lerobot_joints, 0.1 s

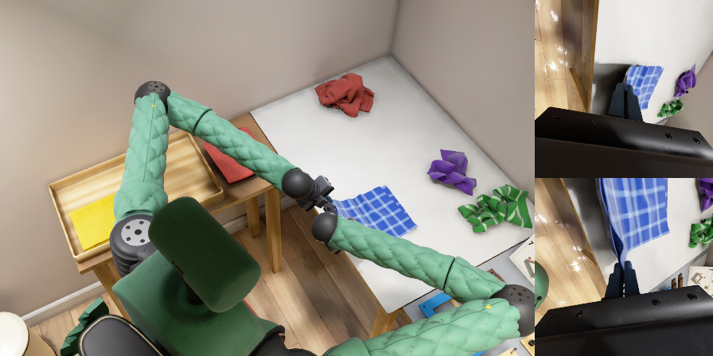R joints 83 31 -104 131 46 -98 32, 599 -38 100, 51 -18 -84, 79 -28 54, 4. L joints 82 51 -101 131 -138 67 -18, 656 120 99, 52 -18 -84, 79 -28 55, 3. Torso joints 687. Base. Camera -155 -438 1620, 40 41 -82, 68 -74 -4
{"right_j1.pos": 83.5, "right_j2.pos": 30.7, "right_j3.pos": -104.5, "right_j4.pos": 130.6, "right_j5.pos": 45.7, "right_j6.pos": -98.2, "right_j7.pos": 32.2, "right_grip.pos": 4, "left_j1.pos": 81.6, "left_j2.pos": 50.6, "left_j3.pos": -101.5, "left_j4.pos": 130.7, "left_j5.pos": -138.4, "left_j6.pos": 66.9, "left_j7.pos": -18.0, "left_grip.pos": 3, "t1.pos": 687.4, "forward.pos": 0.0, "left.pos": 0.0, "turn_left.pos": 0.0}

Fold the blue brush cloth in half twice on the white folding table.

{"right_j1.pos": 85.4, "right_j2.pos": 32.5, "right_j3.pos": -101.4, "right_j4.pos": 129.5, "right_j5.pos": 52.5, "right_j6.pos": -95.7, "right_j7.pos": 28.6, "right_grip.pos": 6, "left_j1.pos": 84.9, "left_j2.pos": 49.2, "left_j3.pos": -100.1, "left_j4.pos": 128.7, "left_j5.pos": -128.9, "left_j6.pos": 68.6, "left_j7.pos": -21.6, "left_grip.pos": 1, "t1.pos": 689.6, "forward.pos": 0.0, "left.pos": 0.0, "turn_left.pos": 0.0}
